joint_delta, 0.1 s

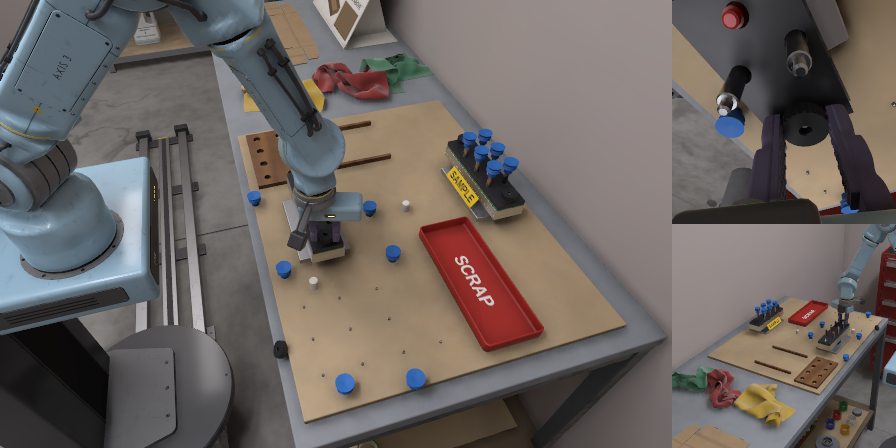R joints 28 40 20 123 -40 26 -60, 472 -94 94, 0 1 -100, 95 -32 0, 27. Torso joints 531. Base. Camera 368 -617 683, 18 66 -73, 96 -27 -2

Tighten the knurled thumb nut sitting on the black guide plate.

R440494436493604486709491 B500500500
